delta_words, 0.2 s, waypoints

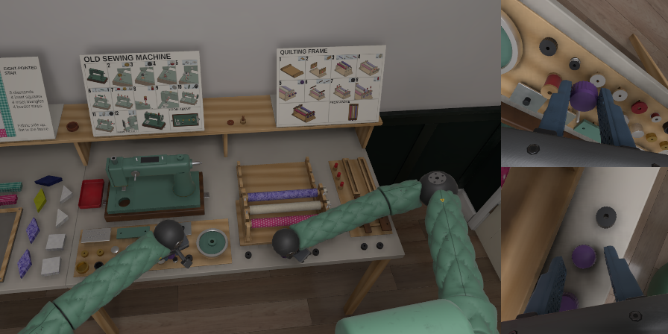R 237 1347 686, 38 86 33, 65 0 -76, 42. L -218 1267 617, -10 98 18, -86 0 -51, 29. Base. Camera 1391, 3 78 62, 100 -4 0

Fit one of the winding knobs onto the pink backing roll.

R right 4 down 16 away 5 tipaway 0 L right 0 close 10 B500500500
